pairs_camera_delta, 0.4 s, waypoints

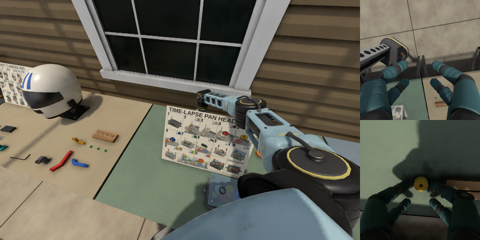R 131 37 848, -1 76 65, 99 8 -8, 35, tips 18 -26 131, 19 26 131, -19 25 131, -19 -25 131. L -500 319 122, 0 67 75, -91 -32 28, 40, tips 19 28 131, 19 -28 131, -19 -28 131, -19 27 131. Base. Head -30 48. Camera 676, 0 -67 -74

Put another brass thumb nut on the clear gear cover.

R: position x=+0 y=+0 z=+1 rotation rx=+0.2 ry=-0.1 rz=+0.6 grip=-15 thumb thumb_x=+0 thumb_y=+8 thumb_z=+0 index index_x=+0 index_y=-6 index_z=+0 middle middle_x=+0 middle_y=-5 middle_z=+0 ring ring_x=+0 ring_y=+8 ring_z=+0 | L: position x=+0 y=+0 z=+0 rotation rx=+0.1 ry=+0.0 rz=+0.0 grip=+1 thumb thumb_x=+0 thumb_y=+0 thumb_z=+0 index index_x=+0 index_y=+0 index_z=+0 middle middle_x=+0 middle_y=+0 middle_z=+0 ring ring_x=+0 ring_y=+1 ring_z=+0 | base forward=+0 left=+0 turn_left=+0.0
